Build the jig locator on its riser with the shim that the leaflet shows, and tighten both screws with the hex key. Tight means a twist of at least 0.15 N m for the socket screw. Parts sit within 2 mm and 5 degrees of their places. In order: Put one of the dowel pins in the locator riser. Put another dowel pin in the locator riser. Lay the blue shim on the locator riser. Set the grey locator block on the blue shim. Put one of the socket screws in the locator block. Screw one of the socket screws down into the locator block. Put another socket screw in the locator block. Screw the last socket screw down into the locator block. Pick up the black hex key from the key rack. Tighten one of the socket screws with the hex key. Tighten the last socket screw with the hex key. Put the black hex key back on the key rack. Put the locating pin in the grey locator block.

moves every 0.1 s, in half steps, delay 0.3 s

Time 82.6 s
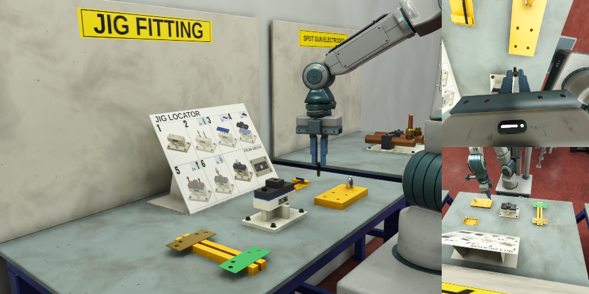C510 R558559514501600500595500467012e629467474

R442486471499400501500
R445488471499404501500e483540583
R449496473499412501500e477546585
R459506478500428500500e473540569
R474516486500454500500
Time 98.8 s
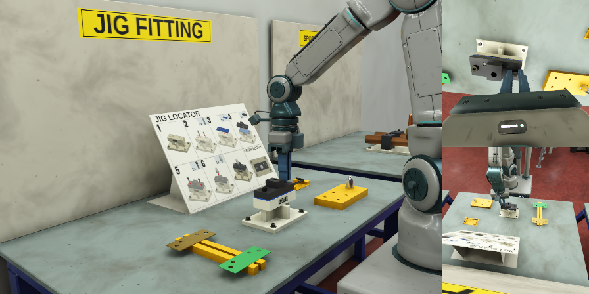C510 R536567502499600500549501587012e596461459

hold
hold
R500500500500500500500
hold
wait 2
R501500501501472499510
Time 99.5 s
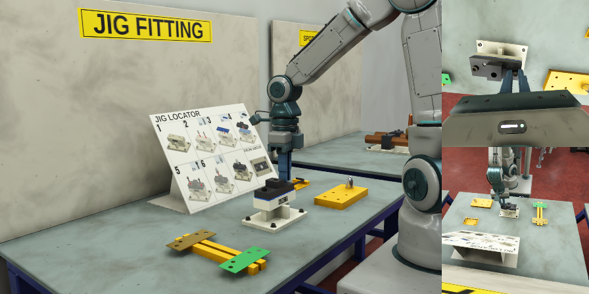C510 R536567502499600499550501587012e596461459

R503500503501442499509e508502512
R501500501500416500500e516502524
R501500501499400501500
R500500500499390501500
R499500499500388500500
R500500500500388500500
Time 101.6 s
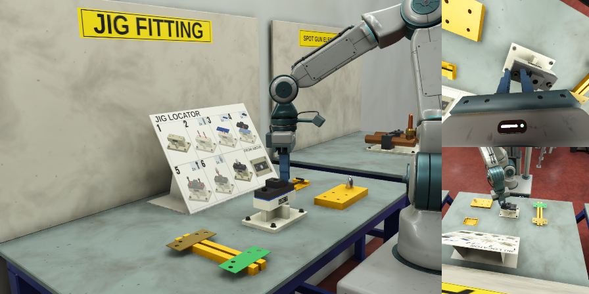C510 R536567503501600501483501401021e615471490

R500502500500388500500e517562570
R500500500500388500500
R499500499500388500500
R499500499499390501500e502568557
R500500500499390501500
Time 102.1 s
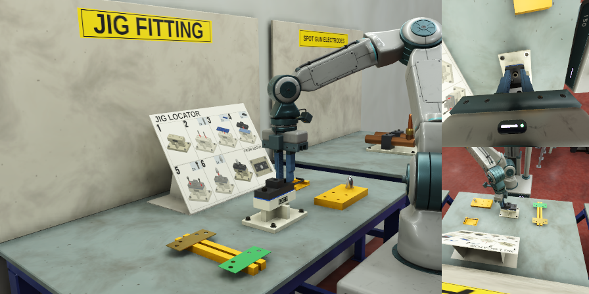C510 R536567503500600501583500445021e622489513

R500500500500388500500
R499500499500388500500e490564543
R500500500500390500500
R500502500500396500500
R500500497500408500500e496524514
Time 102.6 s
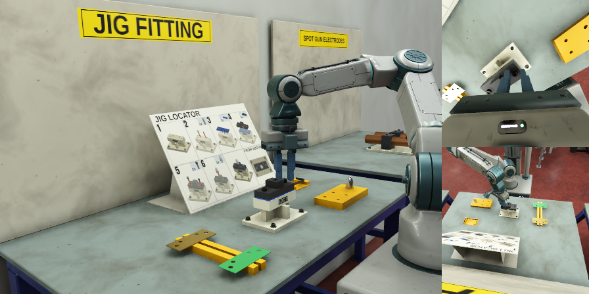C510 R536567503500600500590500544021e622506526

R500500500500444500500
Re503494497
R500500500
hold
R500500500499504501479
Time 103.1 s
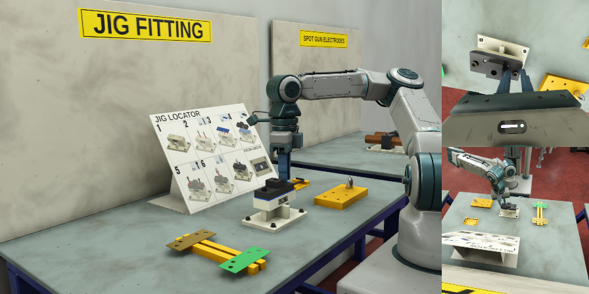C510 R536567503500600500536500593021e620513530

R500500500500526500500
R500500500500552500500
R500500500500580500500
R501500501500602500500e508444464
R501500501501612499500
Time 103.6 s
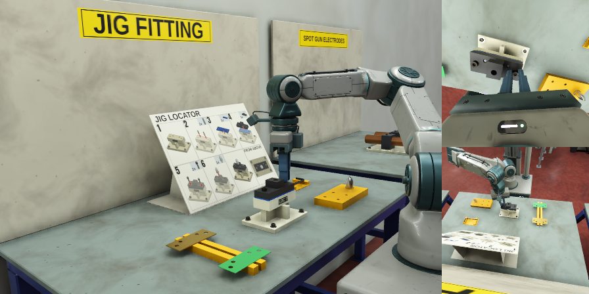C510 R536567503499600500548500588012e621509528

R501500501501612499500
R501500501500612497500e499436448
R501500501500612497500
R501500501501612499500
R503500503501612499500e488438436
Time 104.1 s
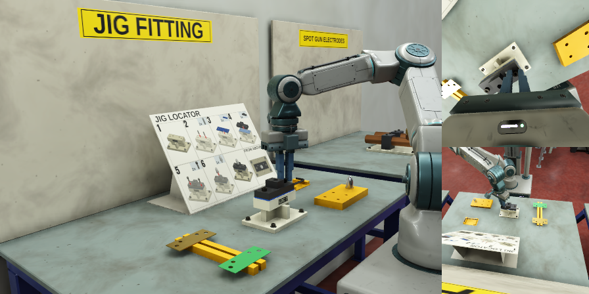C510 R536567503499600500599501512012e622492516

R503502503501612499500
R503502503500612497500
R504502502500612497500
R504502502500612497500e469452426
R504502502500612497500
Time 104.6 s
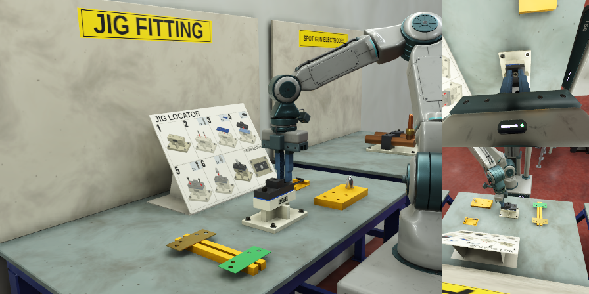C510 R536567503499600500560501420012e618476499

R504502502500612497500
R504502502502612496500
R504502502500612497500
R504502502500612497500
R504502502500612497500
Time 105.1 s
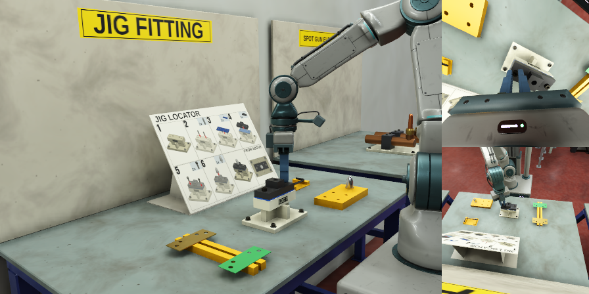C510 R536567503500600500461500408012e609465479

R504502502500612497500
R504502502500612497500
R504502502500612497500
R504502502500612497500
R504502502500612497500
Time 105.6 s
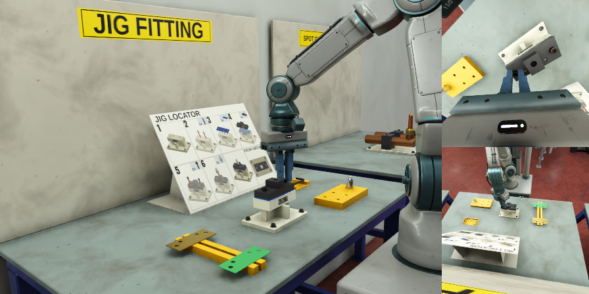C510 R536567503500600499401500487012e602462468

R504502502500612497500e487498482
R503502503500612497500
R503502503500612497500
R503502503500612497500
R503502503500606497500
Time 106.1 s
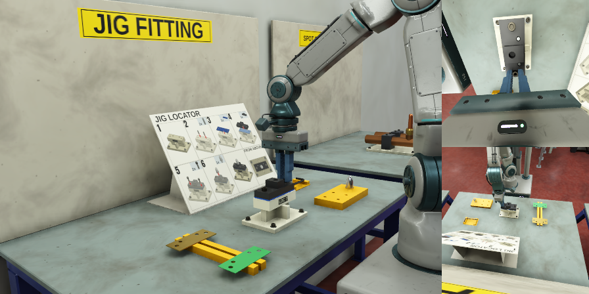C510 R536567503499600499439500579012e599461463

R503502503500574497500
R503502503501538499500
R503502503501520499500
R503502503500516500500
R503502503500516500500
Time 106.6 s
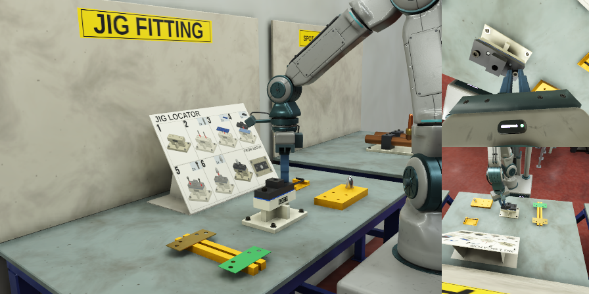C510 R536567503499600499517501599012e599461462

R503502503501518499500
R503502503500518497500
R503502503500516497500
R503504503500516500500e489498491
R503502503500516500500e484498479
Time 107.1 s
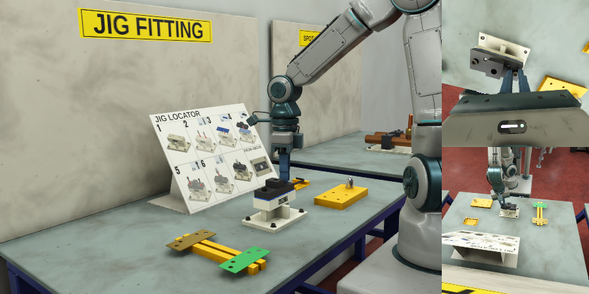C510 R536567503499600500537501593012e598461462

R503502503501512499500
hold
hold
R500500500500500500500
hold
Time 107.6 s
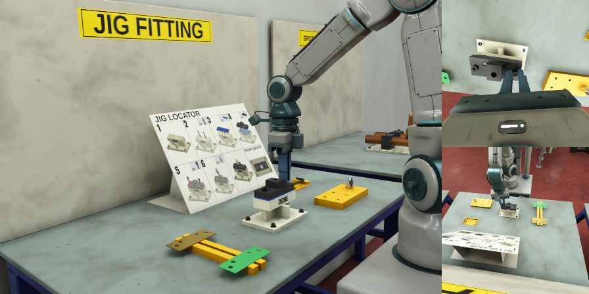C510 R536567502499600500549501587012e596461459

hold
hold
hold
R501500501500472500510
R503502503500444500509e508502515
R503504503500418500500e516504526
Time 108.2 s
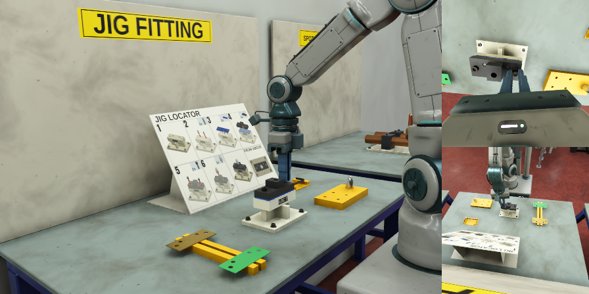C510 R536567502499600500550501587012e596461459

R501500501500400500500
R499498499500390500500
R499500499500388500500
R501502501499388501500
R501500501499388501500
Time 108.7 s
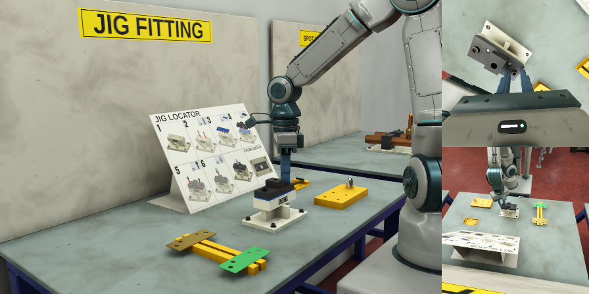C510 R536567503500600500485500599021e599461464

R500500500500388500500e513504521
R500500500500388500500
R500500497499388501500
R500500500499388501500
R500500500500388500500e528516550
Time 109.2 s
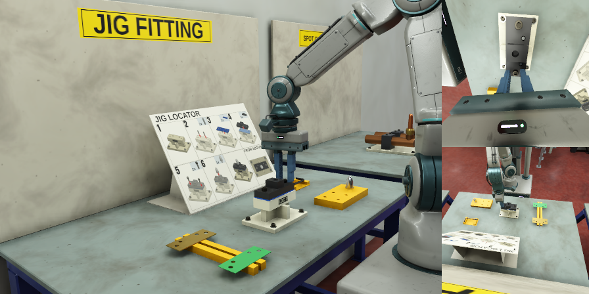C510 R536567503500600500407500536021e603462470

R500500500500388500500
R500500500500388500500e531522556
R501500501500388500500
R500500500500388500500
R500500500499388501500
